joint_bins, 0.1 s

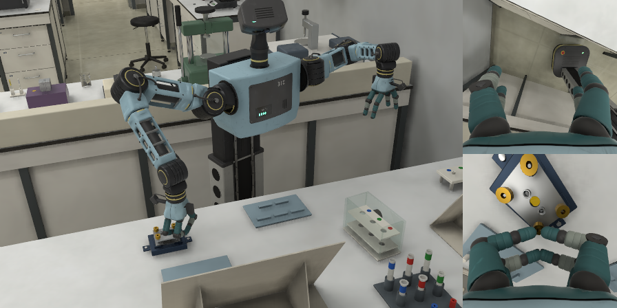R joints 28 121 -63 122 -78 49 65, 271 -489 48, 2 2 -100, -48 88 0, 5, tips 19 -12 109, 19 9 109, -19 5 106, -19 -5 106. L joints 97 110 -77 134 -78 106 -64, 279 403 211, 0 0 -100, 0 -100 0, 112, tips 19 66 131, 19 -66 131, -19 -66 131, -19 66 131. Torso joints 758. Base. Camera 1361 -1053 988, -72 50 -48, 59 81 -4

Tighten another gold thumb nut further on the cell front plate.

128 128 128 128 128 127 133 0 128 128 128 128 128 128 128 128 128 128 128 128 128 128 128 128 128 128 128 255 128 128 128 128 128 128 128 128 128 128 128 128 128 128 128 128
